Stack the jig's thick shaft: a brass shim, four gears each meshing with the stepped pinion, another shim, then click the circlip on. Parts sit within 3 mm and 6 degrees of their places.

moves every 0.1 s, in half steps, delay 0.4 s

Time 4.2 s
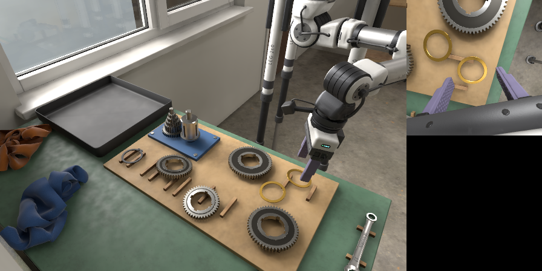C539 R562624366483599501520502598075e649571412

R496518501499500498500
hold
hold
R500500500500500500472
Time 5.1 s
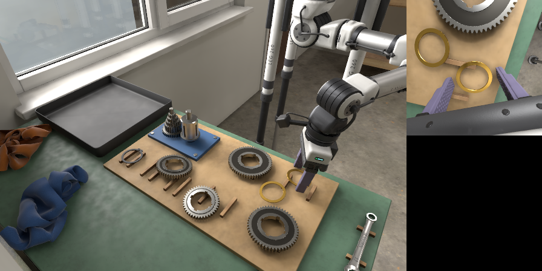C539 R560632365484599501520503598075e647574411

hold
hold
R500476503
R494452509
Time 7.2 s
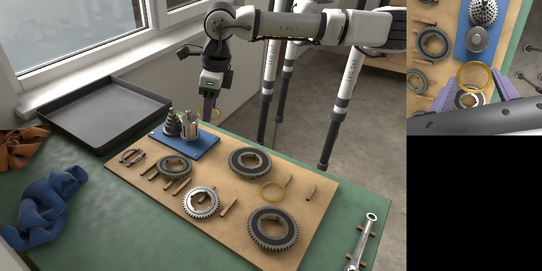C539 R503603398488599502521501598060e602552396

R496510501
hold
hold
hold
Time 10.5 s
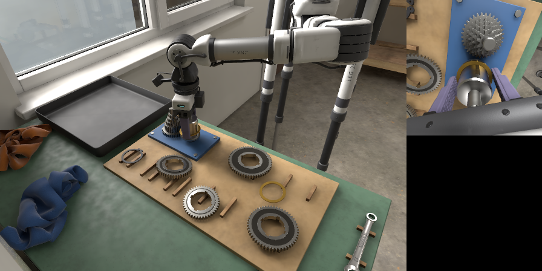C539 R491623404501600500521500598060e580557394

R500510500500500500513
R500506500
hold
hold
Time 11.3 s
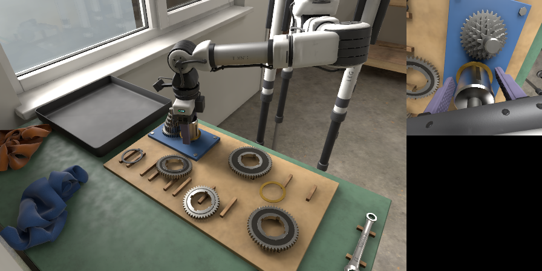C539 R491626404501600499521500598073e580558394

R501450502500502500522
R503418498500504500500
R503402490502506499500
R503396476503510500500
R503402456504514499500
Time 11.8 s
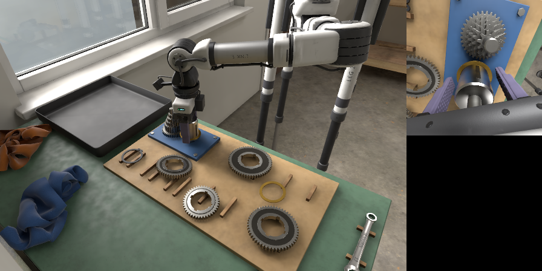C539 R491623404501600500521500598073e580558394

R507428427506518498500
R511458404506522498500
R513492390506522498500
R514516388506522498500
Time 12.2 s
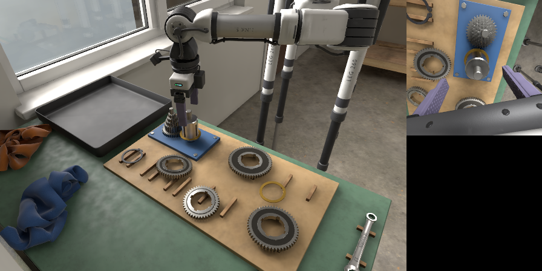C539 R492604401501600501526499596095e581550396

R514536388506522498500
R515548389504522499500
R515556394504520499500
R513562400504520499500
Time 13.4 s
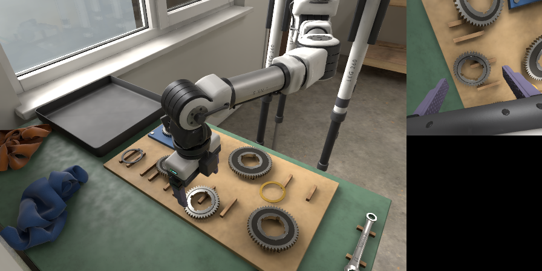C539 R499619347505599513564487576095e566566396

hold
R498514501
R500528503497500500500
R502538503
R502536503
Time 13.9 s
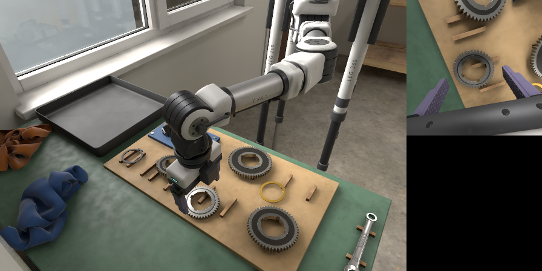C539 R499622346505599513565487575095e566568395

R502530503
R500520503
R500510500
hold
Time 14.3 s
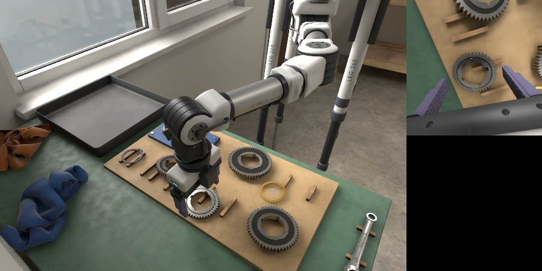C539 R499626346505599512565487575095e567570395

hold
R498500501500502500470
hold
R500500500500500500500
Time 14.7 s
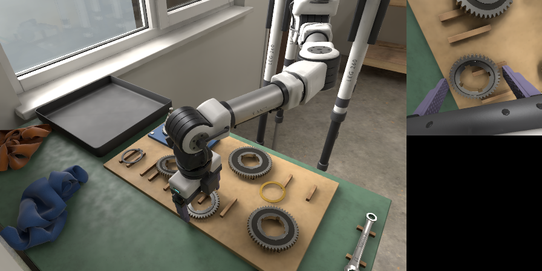C539 R499631347505599512565487575095e568572395

hold
hold
hold
hold
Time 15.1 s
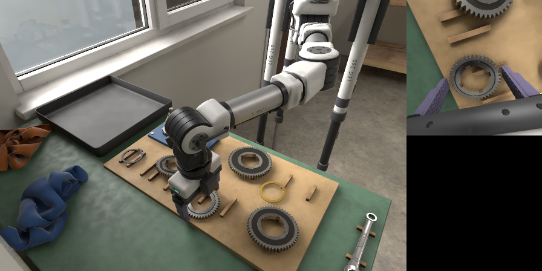C539 R499631347505599512565487575086e568572395

hold
R498480504
R496458512500502503500
R494434536499502506500
R492422562497502507500
R490422583499504506500
R489430591499504506500
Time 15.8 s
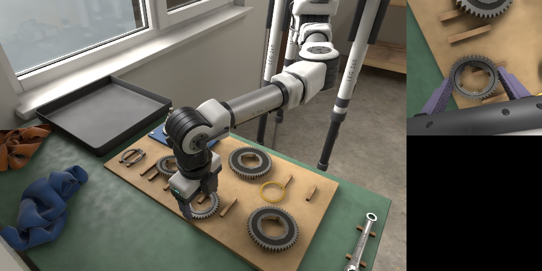C539 R499631347506599512565487575079e568572395

R489438596499504506500
R490442600499502506500
R489446606499502506500
R487454607499504506500
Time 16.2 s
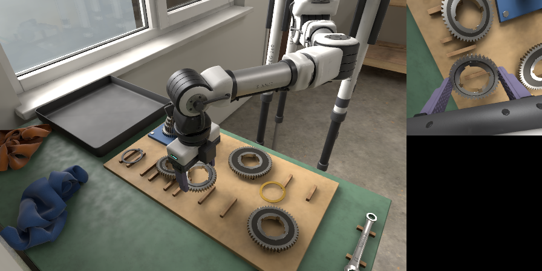C539 R498617358502599510567491574079e576564393

R487464607499504506500
R488476604499504506500
R487498590499502506500
R488520570499502506500
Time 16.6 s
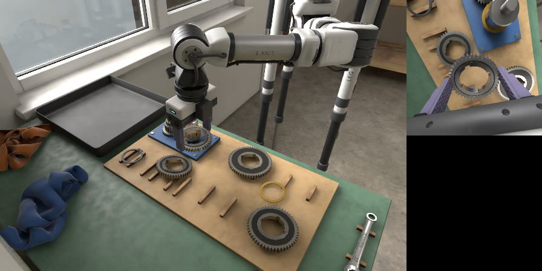C539 R496605378498600509569495573079e584558394

R491538543501502504500
R496542522
R499528508
R500510503
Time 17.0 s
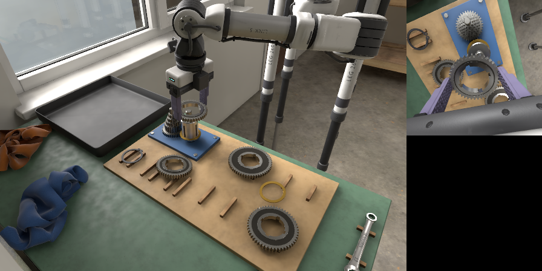C539 R493601398495600507571499571079e586554395

R500498500498500501500
hold
hold
R500500500
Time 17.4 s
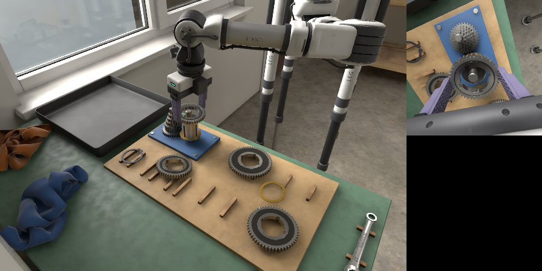C539 R492608404493599507571500570079e586557394

R499506498
R499510498
R500512500
R500510500
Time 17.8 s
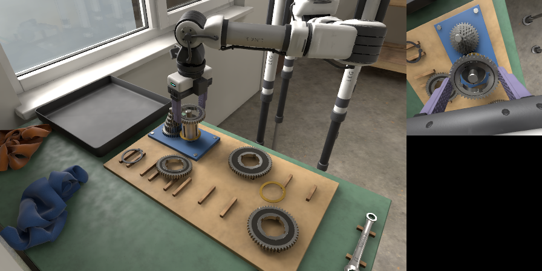C539 R492608404492599507571501570079e586557394

R498508504
R495506506
R495506506
R497506502499500498500
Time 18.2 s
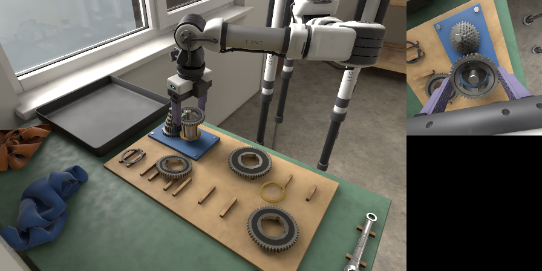C539 R492610404492599507571501570079e586558394

R500506503497500495500
R501506502491500491500
R501508502491500491500
R501508502493500493500
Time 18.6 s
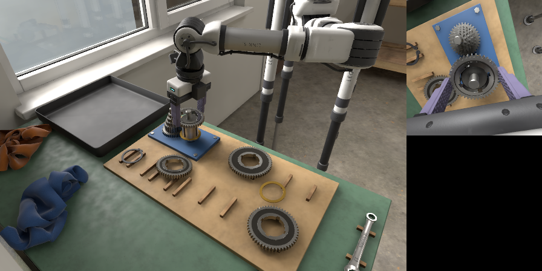C539 R491612404493600506571501570079e585559393

R501510502497500495500
R501510502
R501512502
R501512502
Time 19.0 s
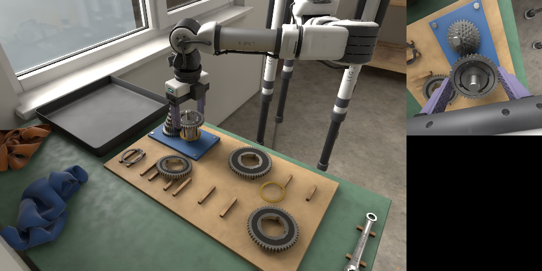C539 R491613404497600501571501570079e583557394

R501512502
R501512502
R501512502
R501512502
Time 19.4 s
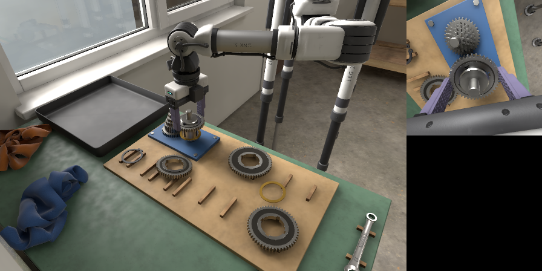C539 R491616404499600500571501570079e581557394

R501510502
R501510502
R501510502
R501512502
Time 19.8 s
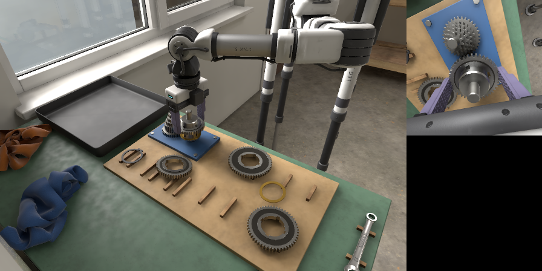C539 R491618404499600500571501570079e581558394

R501512502
R502512503
R502512503
R502512503500500500514
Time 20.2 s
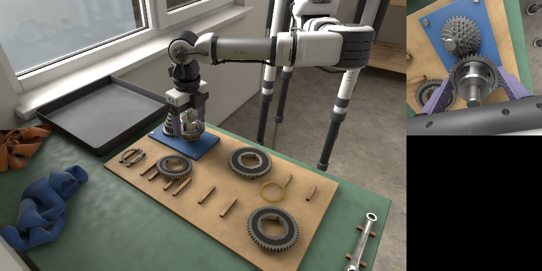C539 R491621404499600500571501570079e581559394

R502508503502500499513
hold
hold
hold
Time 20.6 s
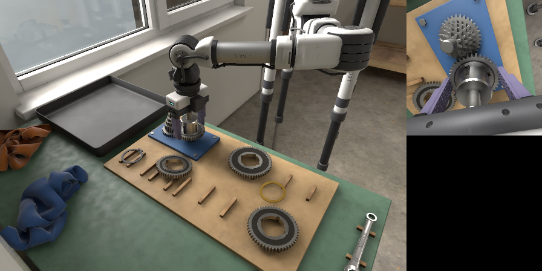C539 R491623404499600499571501570079e581561393

R502500499500500500500
hold
R500500500
hold
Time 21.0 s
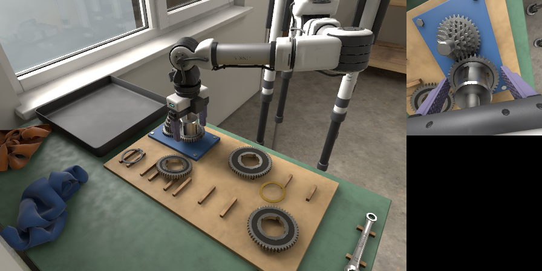C539 R492624405499600500571501570092e581561393

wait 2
R500476500500498500500
R497450500500494500512
R497422495498484501500
R496412491497474502500
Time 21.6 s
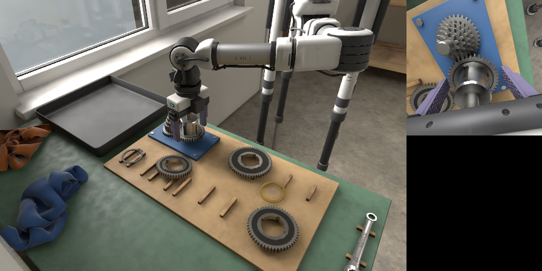C539 R492624405499600500571501570092e581561393

R497418485497464502500
R497434482498462504500
R497452478498460504500
R494462475498460504500
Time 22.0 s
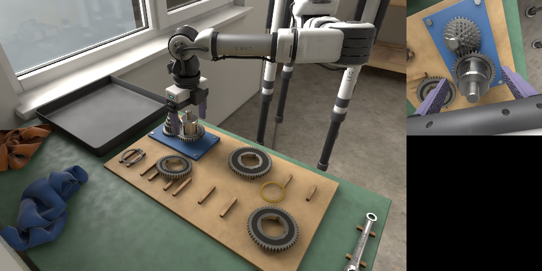C539 R491616404499600499568501574096e581557394

R493472476498460504500
R494478477498460504500
R494484475496460505500
R493490473496460505500
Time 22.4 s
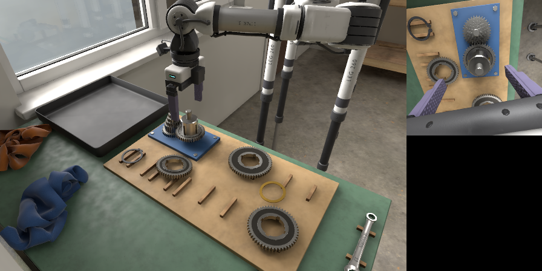C539 R491603402497600497550504587104e582549396

R492496471497460507500
R492500474499460506500e497516495
R493506473499460506500e495532489
R493512473499460506500e496528491
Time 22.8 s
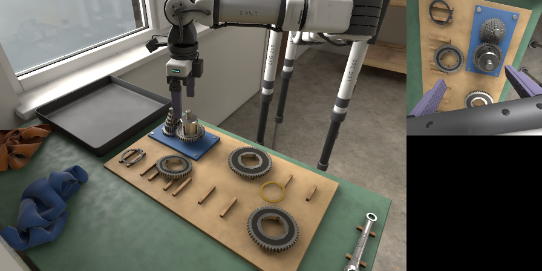C539 R489597396495600494520507598104e582545398

R492518471499460506500
R490522473499460508500
R490528473499460508500
R492534471500460507500
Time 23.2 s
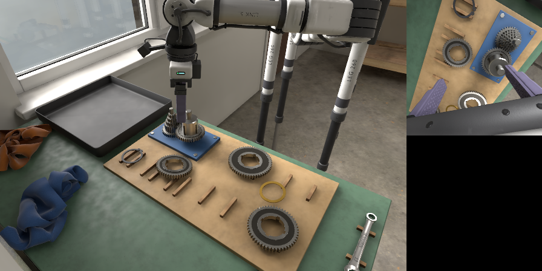C539 R488596391493599492491508599104e581547397

R490542473500460507500
R489552474499462508500
R488568476499464508500
R487580478500468507500
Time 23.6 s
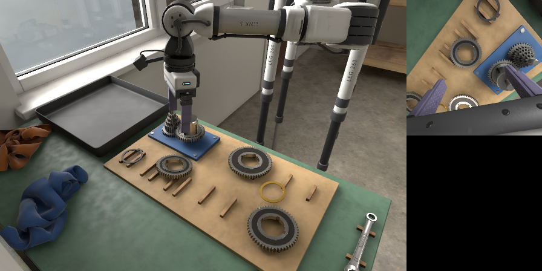C539 R486601385491599489463507593104e581550396

R488576484501478504500
R492560489500488503500
R495532493
hold
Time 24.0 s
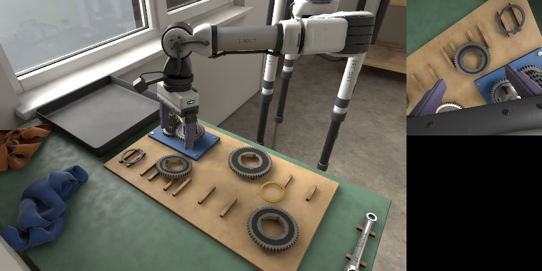C539 R484609380490599486442505581104e580554395

R500500500500500500500
hold
hold
R499510498500498500500
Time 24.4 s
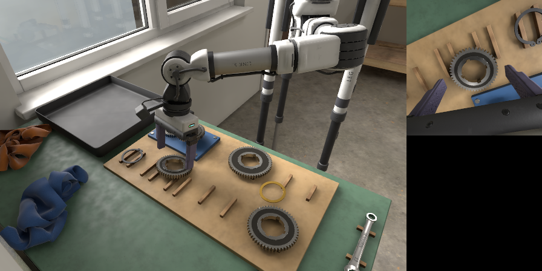C539 R482624377489598485431503572104e578560394

R500520497501496502500
R499528496501496502500
R499528496
R498522497
R498516497
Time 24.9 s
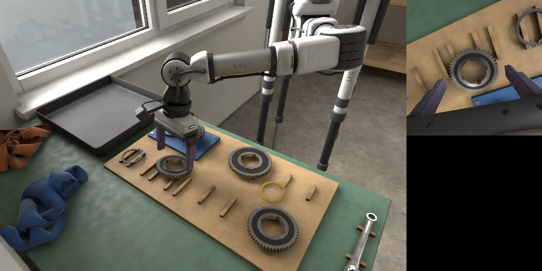C539 R482625377489598485430503572104e578560394

hold
hold
hold
R502500499500498500471
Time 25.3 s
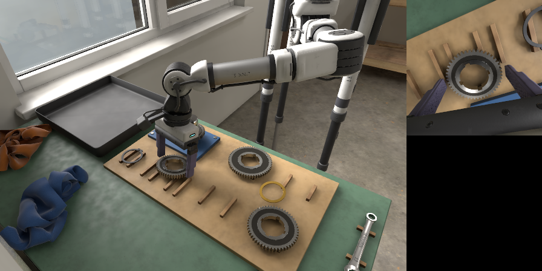C539 R482630376489598486429502571104e578563393

hold
hold
hold
hold
R500500500
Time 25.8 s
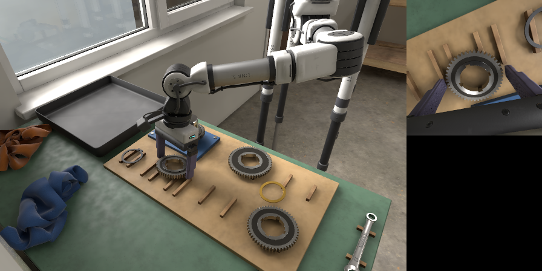C539 R482630376489598485429502570104e578563393

hold
hold
hold
hold
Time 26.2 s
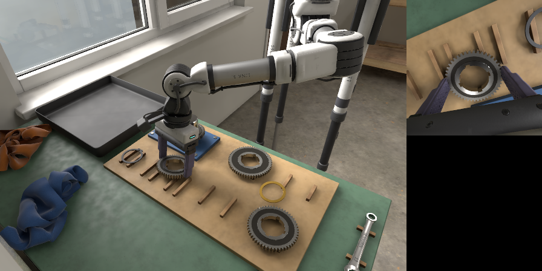C539 R482630376489598485429502570089e578563393

R501480504499502498500
R503456508500506497500
R506426513500516497500
R510410517500526497500
R512412521501534494500
R513426525501538494500
R512444524501538494500
R512452524502538496500
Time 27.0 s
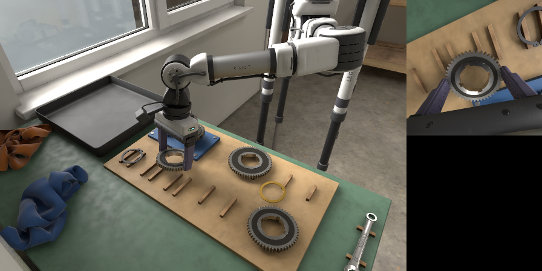C539 R482623377489598486432503573089e578560394

R512458524504538495500
R510462525502538496500
R510468525502538496500
R509474523502540496500
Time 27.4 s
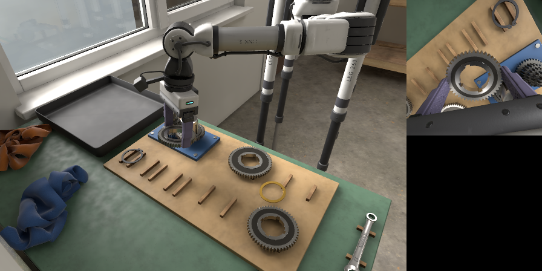C539 R485608382490599489453505588089e581553395

R509478523502540496500
R509482523500538497500
R510484525500538497500
R508486526502538499500
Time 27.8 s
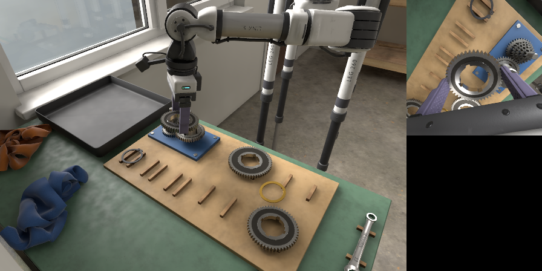C539 R487601387490599493478504597089e583551396

R506490525503538498500
R506492523503538498500
R506496523502538499500
R508500521503538500500
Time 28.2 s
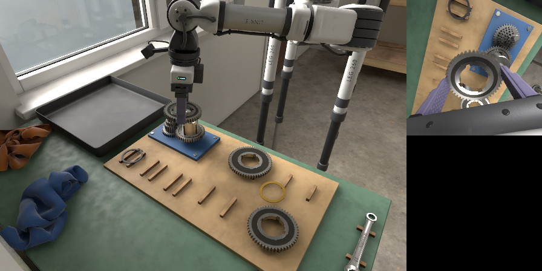C539 R489597391491600497506504600089e584550396

R508504521503538500500
R507508520503540500500
R505512521503540500500
R504518519503538500500
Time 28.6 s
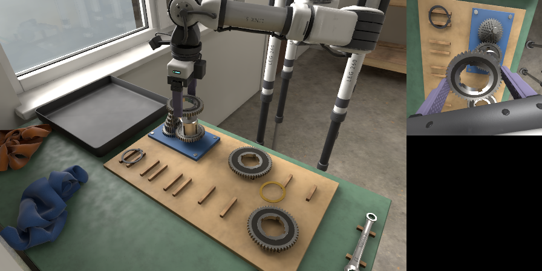C539 R490596396492600501532502595089e584551395

R504528517503536500500
R503536515503534500500
R503540510503526500500
R499538506501516502500
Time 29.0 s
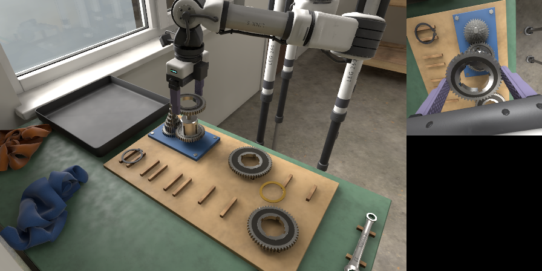C539 R492598400492600505557501582089e585555394

R498524501500508500500
hold
hold
hold
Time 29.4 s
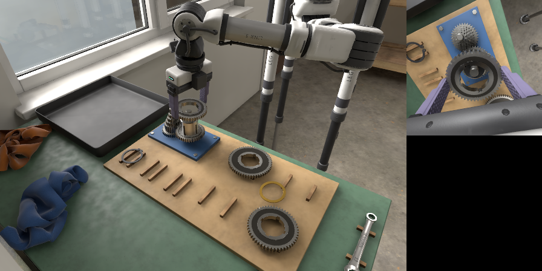C539 R492605403493599508574499567089e585560393

R501500502
R501506502
R500510500
R500510500
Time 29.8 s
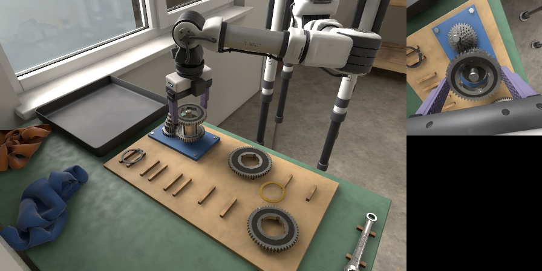C539 R492608403494599508577499564089e585562393

R498510501
R496508505
R495504506
R495502506497500500500
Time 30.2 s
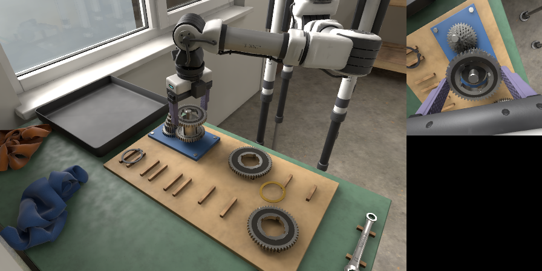C539 R492610403494599508577499564089e585562393

R497504502496500498500
R498506501495500496500
R501508502493500493500
R500508500491500494500
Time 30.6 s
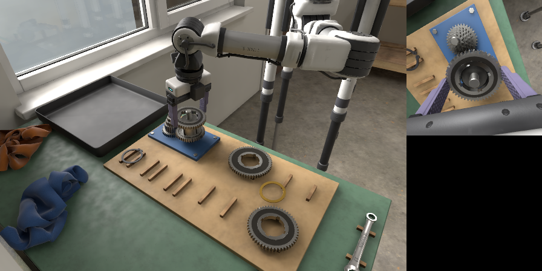C539 R491611404494599508577499564089e584563393

R500508500491500494500
R500508500
R500508500
R500510500
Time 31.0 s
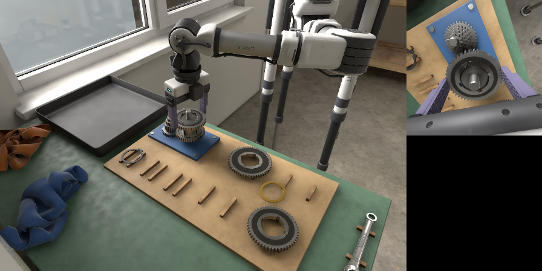C539 R491613404498600503577500564089e582562393

R500510500
R500510500
R500510500
R500510500
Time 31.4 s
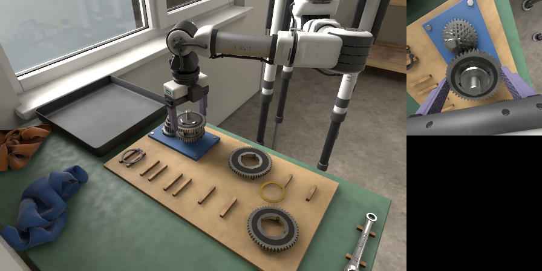C539 R491615404500600500577500564089e581561393

R500510500
R500510500
R500512500
R500512500
